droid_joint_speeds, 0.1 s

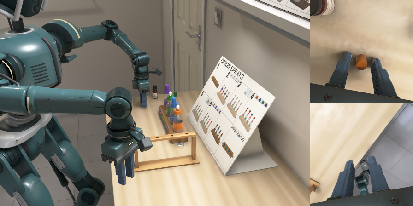R joints 107 45 -114 66 -74 85 -147, 564 -361 1018, 0 0 -100, -26 -97 0, 24. L joints 64 79 -84 120 -104 76 -108, 350 350 869, 0 0 -100, 50 -87 0, 34. Torso joints 410. Base. Camera 878 -1020 1575, -29 85 -44, 95 31 -4

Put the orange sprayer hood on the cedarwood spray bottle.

[0.00, 0.00, 0.00, 0.00, 0.00, 0.00, 0.00, 0.78, 0.00, 0.00, 0.00, 0.00, 0.00, 0.00, 0.00, 0.69, 0.000, 0.000, 0.000, 0.00]
